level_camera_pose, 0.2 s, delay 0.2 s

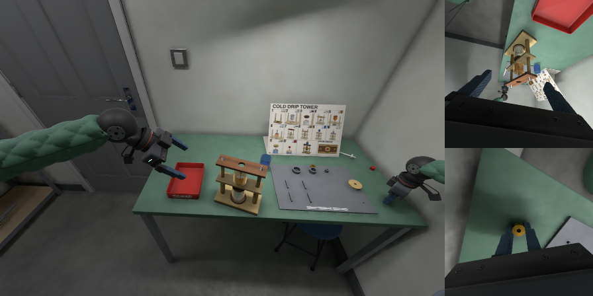R 750 673 444, 0 100 0, -81 0 -58, 25. L -130 387 403, 64 75 17, -9 -15 99, 109. Base. Camera 690, 0 64 77, 100 0 0
R687668361500600500419500442025 L467597351564575517491485599109 B500500500

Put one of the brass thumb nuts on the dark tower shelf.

R687662361500600500419500442017
